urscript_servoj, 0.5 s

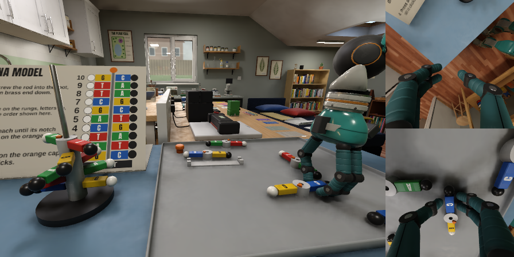R joints 102 103 -112 121 -83 52 46, 364 -389 24, 3 13 -99, -97 25 0, 25, tips 0 -22 146, 12 21 147, -12 21 147. L joints 109 85 -67 97 -72 106 -115, 464 333 292, 0 1 -100, -91 -42 0, 30, tips 0 24 145, 12 -23 147, -12 -23 147. Torso joints 447. Base. Head -24 15. Camera 191 -38 217, 88 -39 -26, -40 -91 0
servoj([1.7888, 1.8055, -1.9553, 2.1046, -1.4532, 0.9118, 0.8115]) # right
rq_move(204) # right
set_thumb([0.000, -0.022, 0.146]) # right
set_index([0.012, 0.021, 0.147]) # right
set_middle([-0.012, 0.021, 0.147]) # right
servoj([1.9041, 1.4829, -1.1672, 1.6873, -1.2499, 1.8476, -2.0112]) # left
rq_move(195) # left
set_thumb([0.000, 0.024, 0.145]) # left
set_index([0.012, -0.023, 0.147]) # left
set_middle([-0.012, -0.023, 0.147]) # left
set_torso([0.447])
set_base([0.000, 0.000, 0.0000])
set_head([-0.4158, 0.2623])

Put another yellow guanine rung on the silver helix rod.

rq_move(255) # right
set_thumb([0.000, -0.014, 0.146]) # right
set_index([0.012, 0.010, 0.147]) # right
set_middle([-0.012, 0.010, 0.147]) # right
